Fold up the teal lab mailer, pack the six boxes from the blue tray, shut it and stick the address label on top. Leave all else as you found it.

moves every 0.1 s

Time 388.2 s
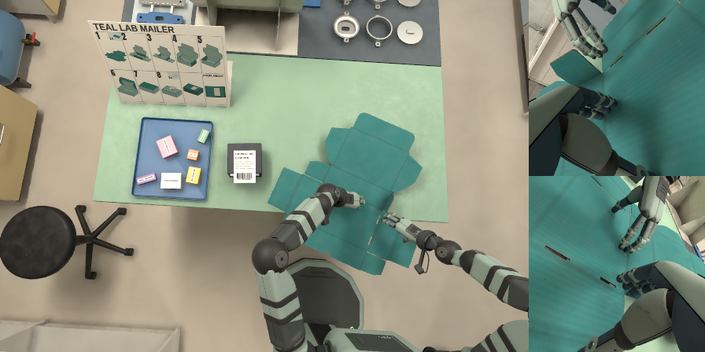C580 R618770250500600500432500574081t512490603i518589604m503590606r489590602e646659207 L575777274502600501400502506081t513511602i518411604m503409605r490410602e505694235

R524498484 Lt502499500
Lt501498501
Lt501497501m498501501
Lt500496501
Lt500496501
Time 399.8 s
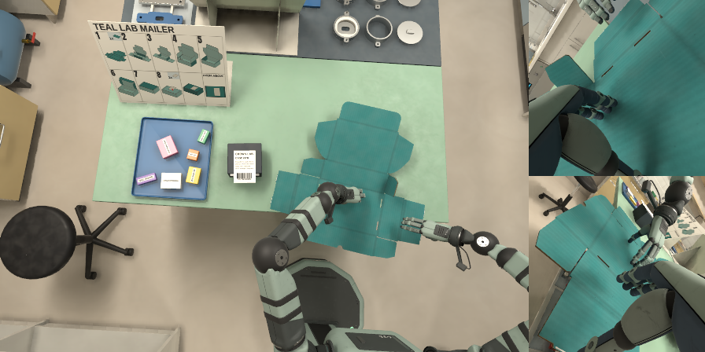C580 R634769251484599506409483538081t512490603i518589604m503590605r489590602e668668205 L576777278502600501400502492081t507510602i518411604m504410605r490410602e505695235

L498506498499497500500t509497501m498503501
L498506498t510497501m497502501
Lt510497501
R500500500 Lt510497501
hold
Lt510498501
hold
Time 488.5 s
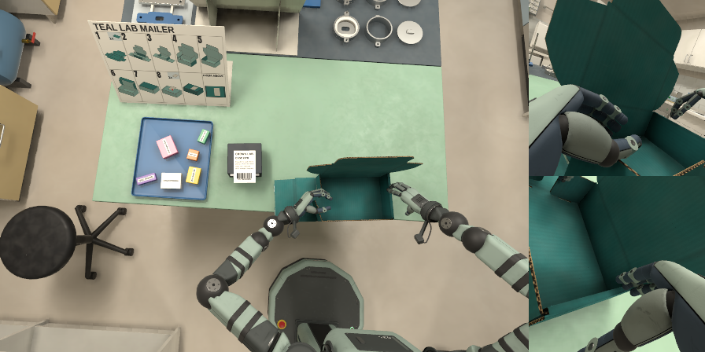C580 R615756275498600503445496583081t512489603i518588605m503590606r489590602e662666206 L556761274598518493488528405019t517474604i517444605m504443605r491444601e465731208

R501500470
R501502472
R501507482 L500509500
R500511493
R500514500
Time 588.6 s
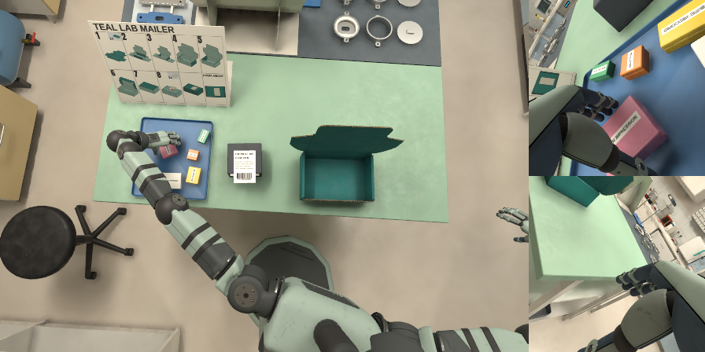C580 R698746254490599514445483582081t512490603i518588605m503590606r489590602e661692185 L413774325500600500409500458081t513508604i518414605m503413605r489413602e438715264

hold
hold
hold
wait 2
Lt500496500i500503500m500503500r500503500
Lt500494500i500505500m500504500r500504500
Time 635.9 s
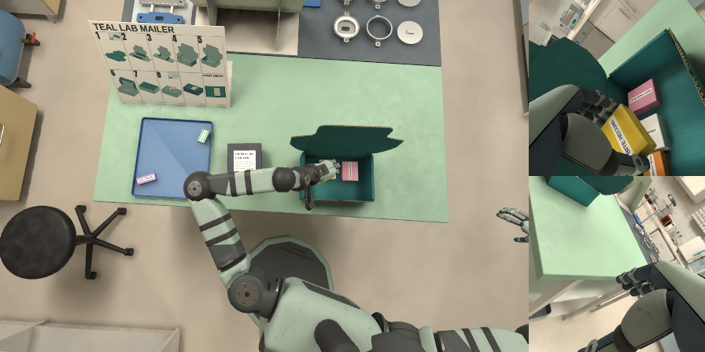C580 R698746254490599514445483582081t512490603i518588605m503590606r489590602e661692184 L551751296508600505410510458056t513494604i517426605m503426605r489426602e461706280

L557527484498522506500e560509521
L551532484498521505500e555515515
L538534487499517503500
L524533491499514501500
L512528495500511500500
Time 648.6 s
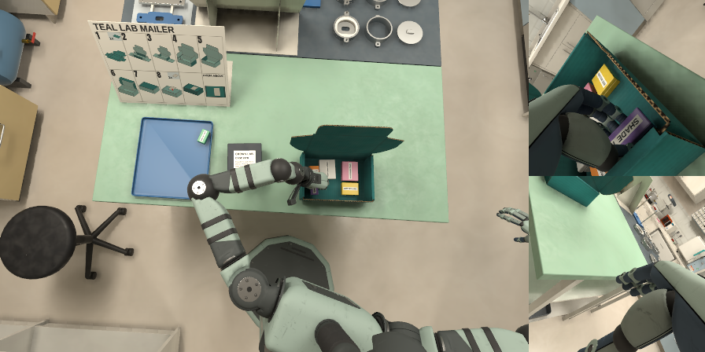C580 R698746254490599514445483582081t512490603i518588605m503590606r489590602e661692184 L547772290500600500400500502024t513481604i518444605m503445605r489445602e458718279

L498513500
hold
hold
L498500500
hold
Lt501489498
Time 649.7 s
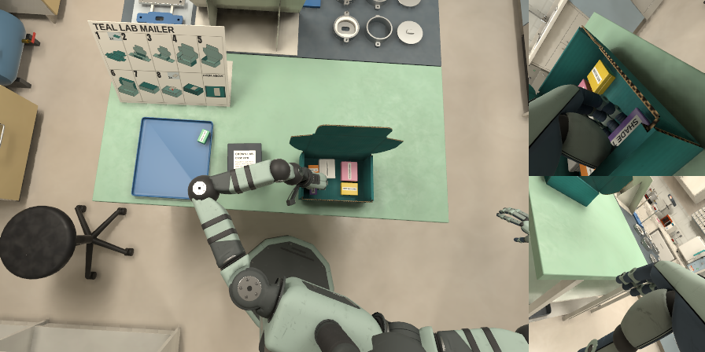C580 R698746254490599514445483582081t512490603i518588605m503590606r489590602e661692184 L547775290500600500400500502027t513482604i518443605m503443605r489444602e457721279

Lt500502500i500498500m500498500r500498500
Lt500505500i500494500m500494500r500493500
Lt500507500i500493500m500493500r500491500
Lt500507500
hold
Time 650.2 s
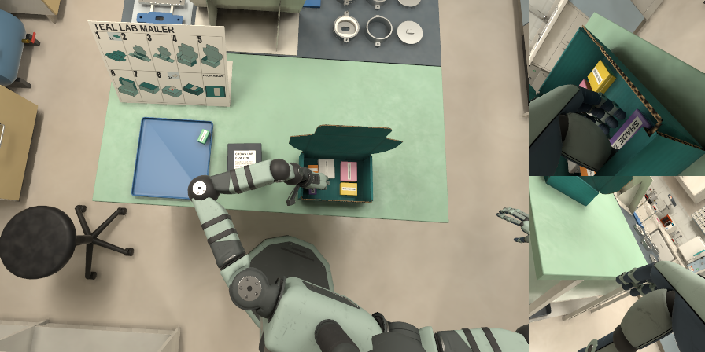C580 R698746254490599514445483582081t512490603i518588605m503590606r489590602e661692184 L547775290500600500400500502041t512489604i518435605m503436605r489435602e457721279

hold
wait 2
Lt501500500
L497488500t500499500
L493473502500500499500
L481460507499500497500t500498500
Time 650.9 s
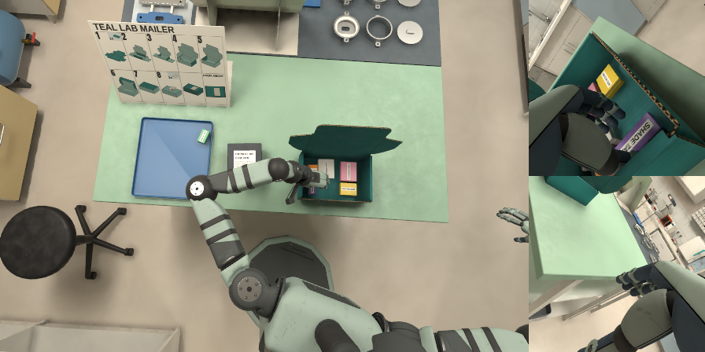C580 R698746254490599514445483582081t512490603i518588605m503590606r489590602e661692184 L545768291501600500400501502042t513489605i518435605m503435605r489434602e457718278

L467455512499500495500
L453458517499500493500t500499500
L445468521498500491500t500499500
L441477523497492490500e463501467
L439484524495482491500
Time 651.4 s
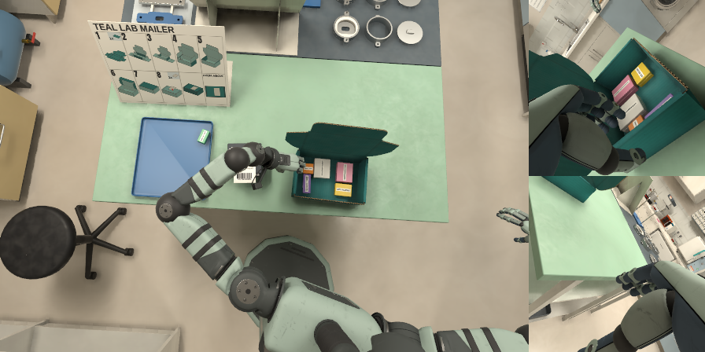C580 R698746254490599514445483582081t512490603i518588605m503590606r489590602e661692184 L520750301516599497401515494039t513487604i518435605m503435605r489434602e439712265

L438490524494474494500
L439493525494471496500
L439497525494470499500
L440500526494470502500
L440504526495469506500
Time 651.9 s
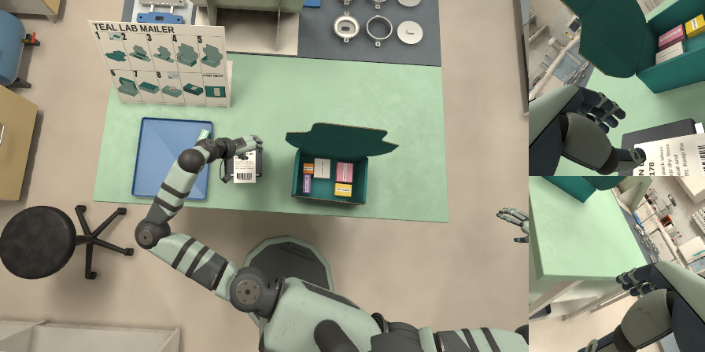C580 R698746254490599514445483582081t512490603i518588605m503590606r489590602e661692184 L489748315520598496419515444039t513487604i518435605m503435605r489434602e426712249

L441506526496469508500
L441509526497469510500
L443511526498470510500
L444516526499473510500
L445520526500478509500
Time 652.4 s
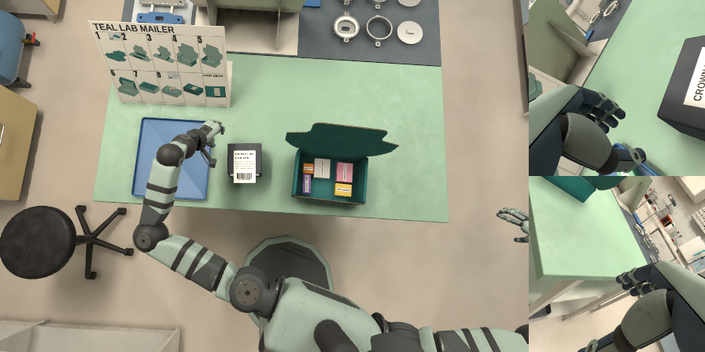C580 R698746254490599514445483582081t512490603i518588605m503590606r489590602e661692185 L458755330505600499457501410039t513487604i518435605m503435605r489434602e425712247

L454523523501487506500
L466525518501495504500
L481519510
L493508503
hold
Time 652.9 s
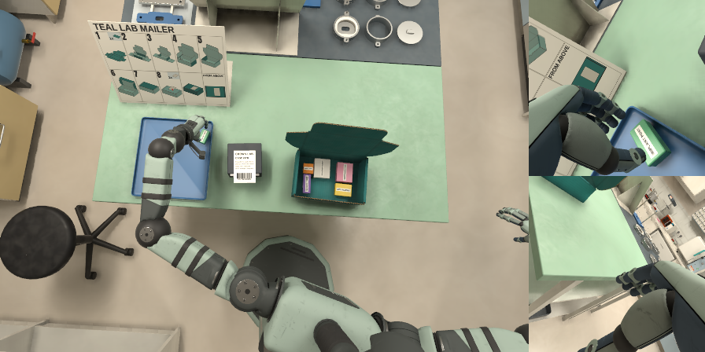C580 R698746254490599514445483582081t512490603i518588605m503590606r489590602e661692184 L446763336500600500464500407039t513487604i518435605m503435605r489434602e426713249

hold
hold
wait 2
L501500499
hold
hold
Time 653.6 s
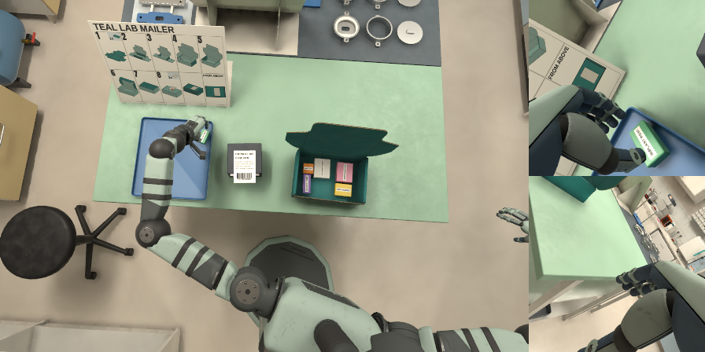C580 R698746254490599514445483582081t512490603i518588605m503590606r489590602e661692184 L446763336500600500464500407039t513487604i518435605m503435605r489434602e426713249

L500499499
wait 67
L500502499t500502500i499498500m500497500r500498500
L500505499t500505500i499494500m500494500r500495500
L500507499500501500500t500508500i500491500m500491500r500492500
L500508500t500510500i500490500m500490500r501490500
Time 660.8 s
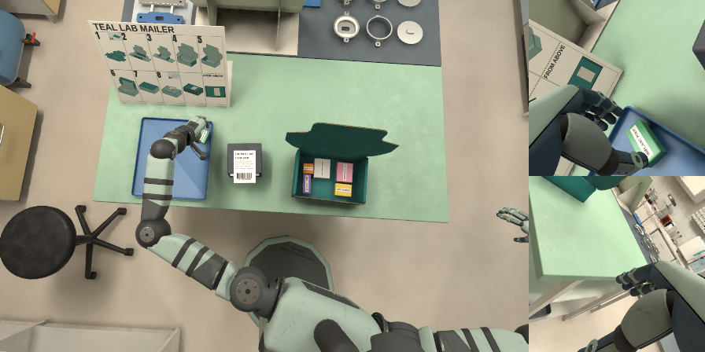C580 R698746254490599514445483582081t512490603i518588605m503590606r489590602e661692184 L446765336500600500463500407049t513491605i517429606m503430605r489429603e426713249

L500515500t500509500i500492500m500491500r501491500
L501521499i500495500
L500521499
L500515499
L499508499
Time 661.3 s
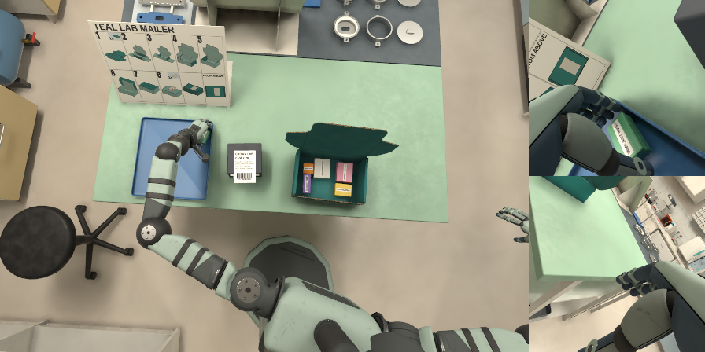C580 R698746254490599514445483582081t512490603i518588605m503590606r489590602e661692184 L447774337500600500463500407067t513500605i518421606m503421605r490420603e426714249

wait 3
L500499499
Lt500498500i500501500m500502500r500501500
Lt500495500i500504500m500505500r500504500
hold
Lt500495500i500504500m500505500r500504500
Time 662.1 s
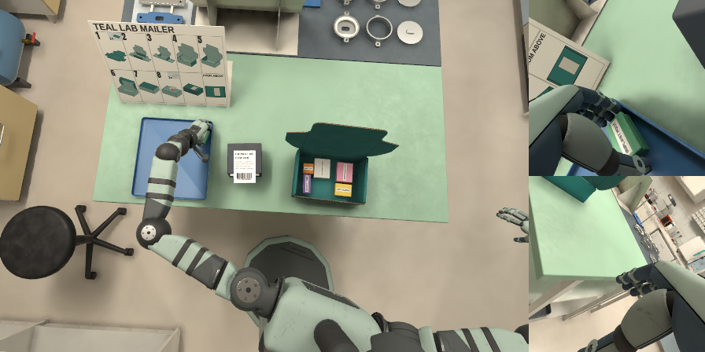C580 R698746254490599514445483582081t512490603i518588605m503590606r489590602e661692184 L447775336500600500463500407059t513496605i517425606m503425605r490424603e426714249

Lt500495500i500504500m500505500r500504500
Lt500495500m500505500r500504500
Lt500496500i500504500m500505500r500504500
Lt500496500i500504500m500505500r499504500
Lt500501500i500504500m501500500r499504500
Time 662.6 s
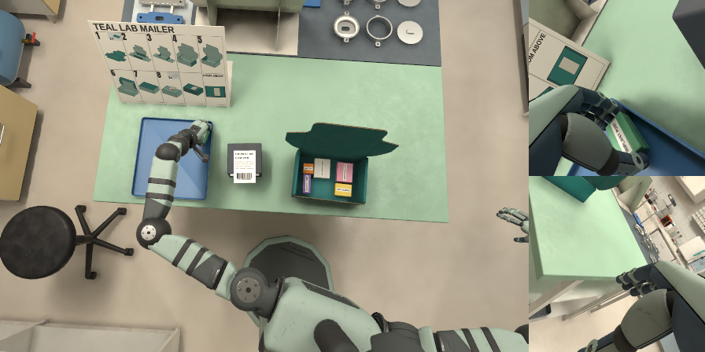C580 R698746254490599514445483582081t512490603i518588605m503590606r489590602e661692184 L447775336500600500463500407049t513492605i517430606m503431606r489430603e426714249

Lt500499500i500499500m500501500r500505500
Lt500494500i500501500r500505500
Lt500489499i500503499m500503499
L500498499t500487499i500506499m500504499r500502499
L500493499
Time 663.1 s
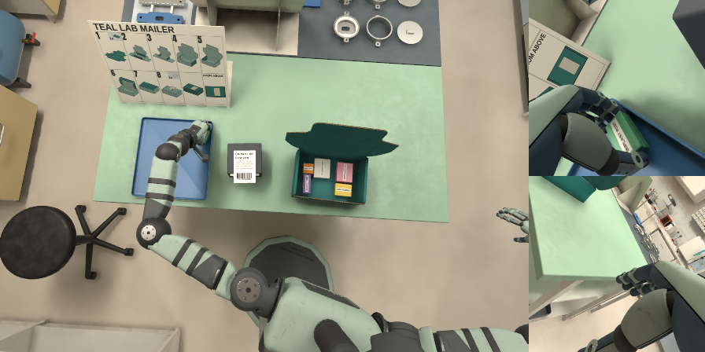C580 R698746254490599514445483582081t512490603i518588605m503590606r489590602e661692184 L447774336500600500463500407048t513491604i518431605m503431605r489434602e426714249

L500486499t500488499i500507500m500506499
L500475499
L500470499
L500479498
hold
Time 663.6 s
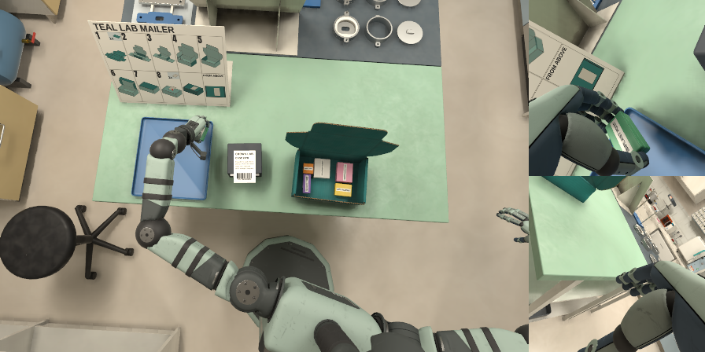C580 R698746254490599514445483582081t512490603i518588605m503590606r489590602e661692184 L447764336500600500463500407048t513491605i518431605m503431605r489434602e426713249

hold
hold
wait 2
L501497499
L507487495
L515475490
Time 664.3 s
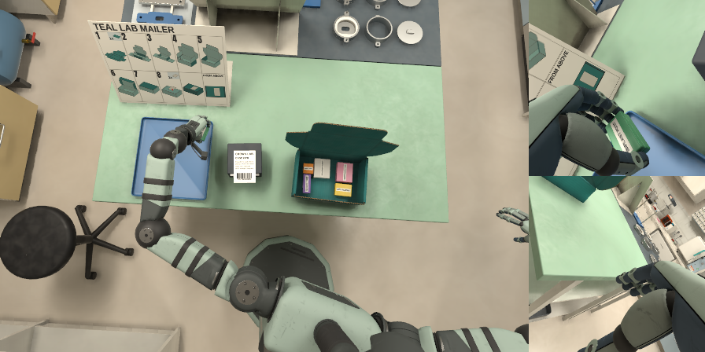C580 R698746254490599514445483582081t512490603i518588605m503590606r489590602e661692184 L449761335500600500463500407048t513491605i518431605m503431605r489434602e426713249

L528469481500500501500t499487499m500505500
L539469472499501501500
L547473468499505502500
L550478468498510502500
L553484470498516502500
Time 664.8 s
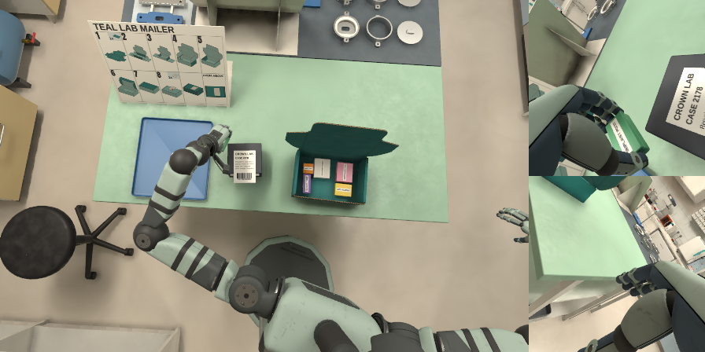C580 R698746254490599514445483582081t512490603i518588605m503590606r489590602e661692184 L470747321497600499454498411048t513491605i518431605m503431606r489434602e426711248

L555488471497520501500
L556492472497522501500
L557494473498523501500
L558497474498523500500
L558500475498522499500e517487521
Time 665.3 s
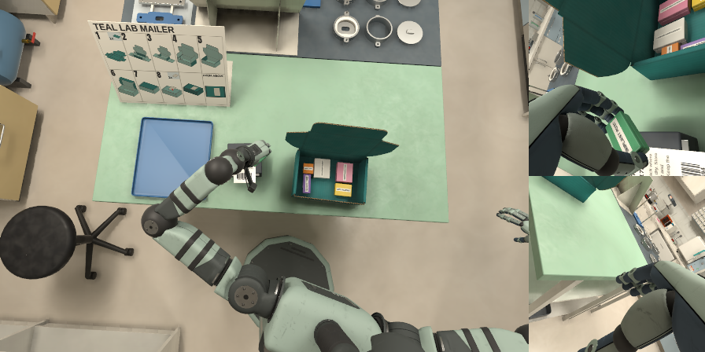C580 R698746254490599514445483582081t512490603i518588605m503590606r489590602e661692185 L500744307494600497423493436048t513491605i518431605m503431606r489434602e432707257

L557503476499521498500
L557505477499521498500
L557510478499520498500
L558514479500521497500
L556518481501520497500
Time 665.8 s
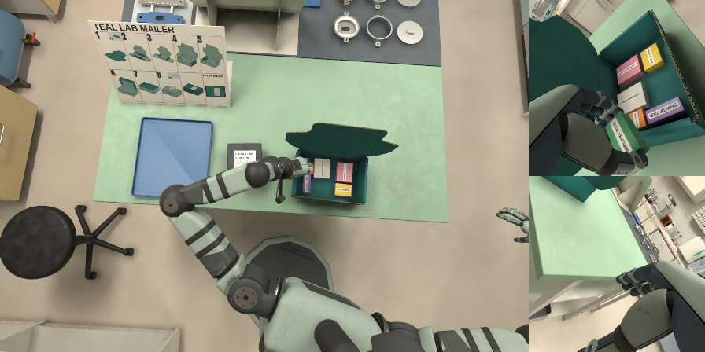C580 R698746254490599514445483582081t512490603i518588605m503590606r489590602e661692184 L530749296496600498405496469048t513491605i518431605m503431606r489434602e444702269

L553524482501520497500e534509527
L549531483501520497500
L543537485501520497500
L531538489501517498500
L518535492501514499500
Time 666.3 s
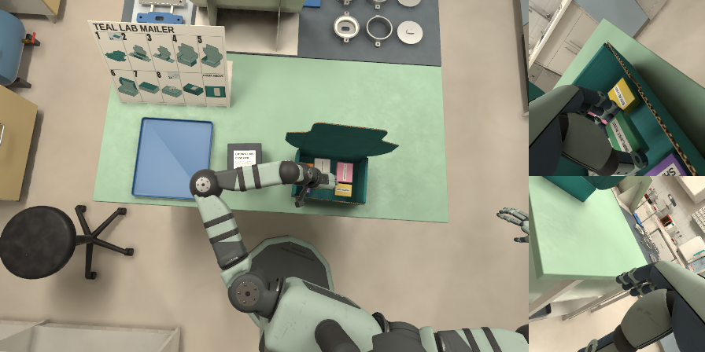C580 R698747254490599514445483582081t512490603i518588605m503590606r489590602e661692184 L552765289499600500400499500048t512491605i518431605m503431606r489434602e461708280

L508528495500511499500
L503522497500508499500
L500513499500504499500
Lt501488499m501505499r501501501
hold
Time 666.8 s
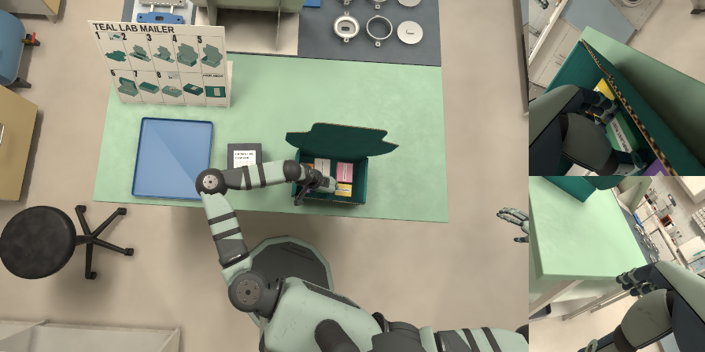C580 R698746254490599514445483582081t512490603i518588605m503590606r489590602e661692184 L554775287500600500401500512048t513491605i518431605m504431606r489434602e464712282

hold
hold
hold
L497499499
hold
hold
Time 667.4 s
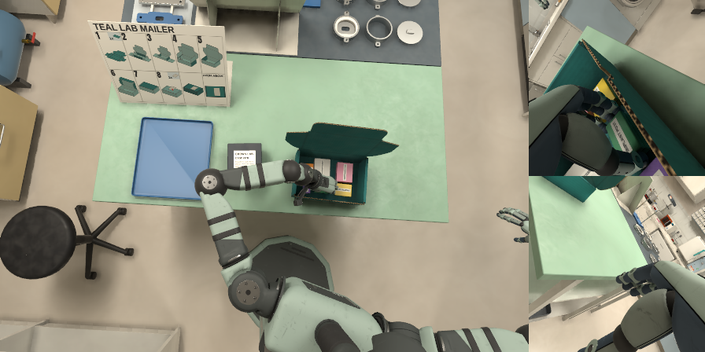C580 R698746254490599514445483582081t512490603i518588605m503590606r489590602e661692184 L554775287500600500401500512048t513491605i518431605m504431606r490434603e464712282

L499499500
hold
hold
Lt501488499i499506500m499505499r500502499
Lt501494500i499503500m500502500r500501500
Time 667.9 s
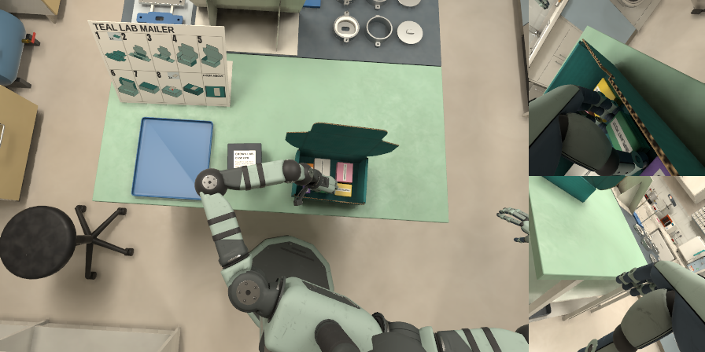C580 R698746254490599514445483582081t512490603i518588605m503590606r489590602e661692184 L554775287500600500401500512048t513491605i518431605m504431606r490434603e464712282

Lt499500500i501500500m501500500r500499500
Lt499501500i500499500m501499500
Li500499500m500499500r500498500
Lt500501500i500499500m500499500
Lt500501500i500498500m500498500r500498500
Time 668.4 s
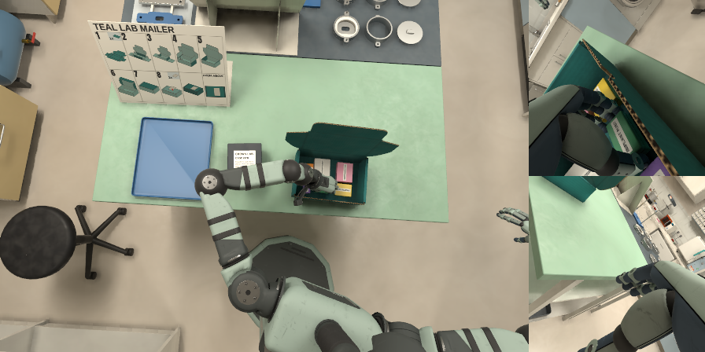C580 R698746254490599514445483582081t512490603i518588605m503590606r489590602e661692184 L554775287500600500401500512051t513493605i518430606m504429606r489433603e464712282

Lt500505500i500495500m500495500r500494500
Lt500506500i500494500m499494500r500490500
Lt500504500
hold
hold
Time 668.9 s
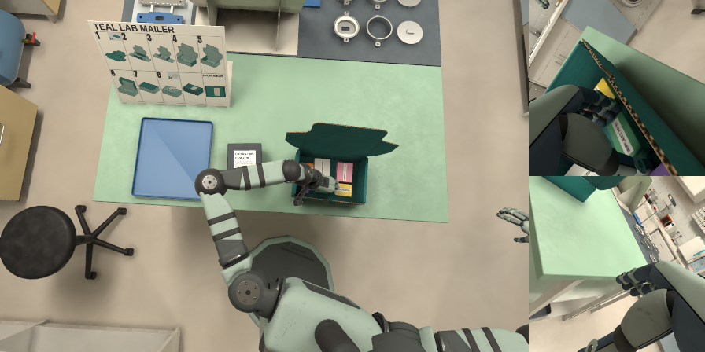C580 R698746254490599514445483582081t512490603i518588605m503590606r489590602e661692184 L554775287500600500401500512063t513499605i518423606m503423606r489422603e464712282

hold
L499493499
L499482499e501495500
L498470499
L498461499
L499456499
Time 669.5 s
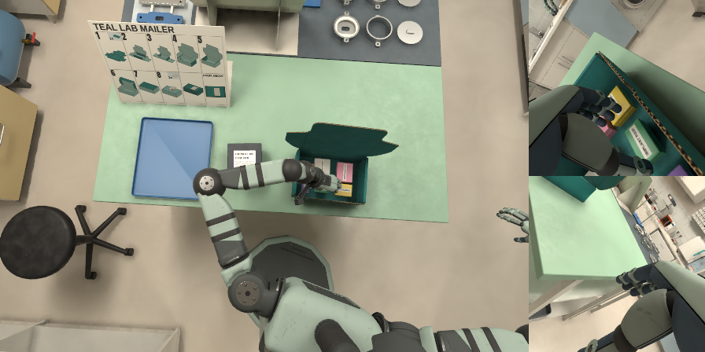C580 R698746254490599514445483582081t512490603i518588605m503590606r489590602e661692184 L554764287500600500401500512063t513499605i518423606m503423606r489422603e463708281

L499455499
L499467499
L499483499
hold
hold
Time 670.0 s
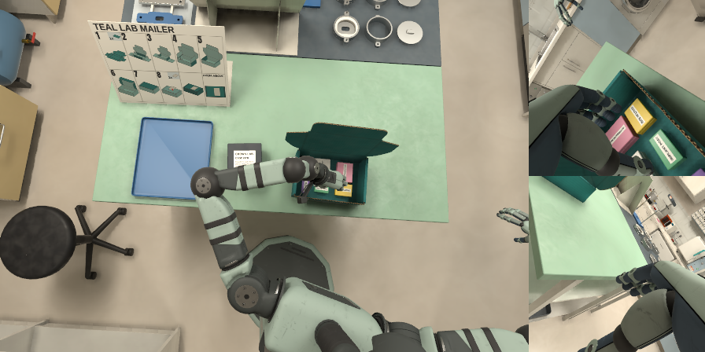C580 R698746254490599514445483582081t512490603i518588605m503590606r489590602e661692184 L554750287500600500401500512063t513499605i518423606m503423606r489422603e464700280

hold
hold
hold
L499501499
hold
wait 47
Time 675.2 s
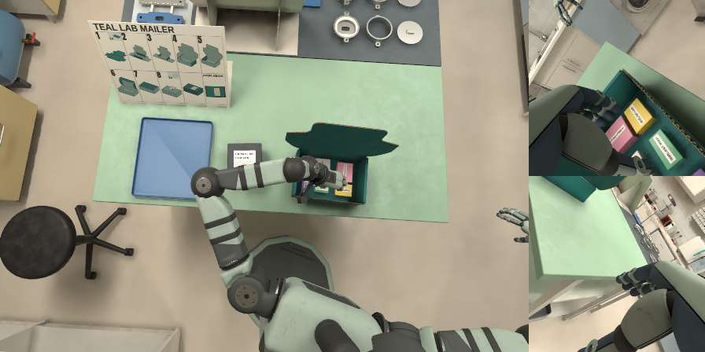C580 R698746254490599514445483582081t512490603i518588605m503590606r489590602e661692184 L554751287500600500401500512063t513499605i518423606m503423606r489422603e464700280

L499483501501493498500e498499499
L500466504503484495500e494491495
L501450511503473494500e495480493
L500445516502466493500e501475493
L498453518502468495500
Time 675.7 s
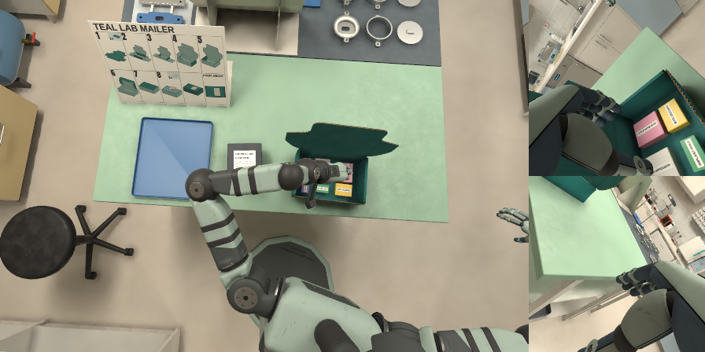C580 R698746254490599514445483582081t512490603i518588605m503590606r489590602e661692184 L555733292507600505403508477063t513499605i518423606m503423606r489422603e462694278

L495471516501476497500
L495487510500487499500
L497495504500495500500
L498499500
hold
